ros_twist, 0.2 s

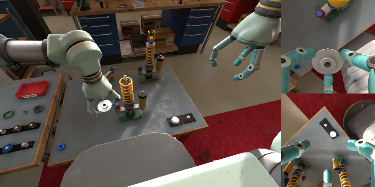R 335 -375 1130, 0 0 -100, -34 94 0, 73, tips 0 -44 146, 39 22 146, -38 22 146. L 390 61 976, 0 0 -100, -17 -98 0, 53, tips 0 34 146, 30 -17 146, -31 -17 146. Base. Head -13 50. Camera 100 -20 1365, 62 -15 -77, -23 -97 0

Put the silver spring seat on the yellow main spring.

right_twist: {linear: {x: 0.000, y: 0.000, z: 0.000}, angular: {x: 0.00, y: 0.00, z: 0.00}}
right_gripper: {position: 0.073}
right_thumb: {thumb_x: 0.000, thumb_y: 0.000, thumb_z: 0.000}
right_index: {index_x: 0.000, index_y: 0.000, index_z: 0.000}
right_middle: {middle_x: 0.000, middle_y: 0.000, middle_z: 0.000}
left_twist: {linear: {x: 0.073, y: -0.105, z: 0.185}, angular: {x: 0.00, y: 0.00, z: 0.00}}
left_gripper: {position: 0.038}
left_thumb: {thumb_x: 0.000, thumb_y: 0.000, thumb_z: 0.000}
left_index: {index_x: 0.000, index_y: 0.000, index_z: 0.000}
left_middle: {middle_x: 0.000, middle_y: 0.000, middle_z: 0.000}
cmd_vel: {linear: {x: 0.000, y: 0.000}, angular: {z: 0.00}}
head: {pan: 0.00, tilt: 0.00}
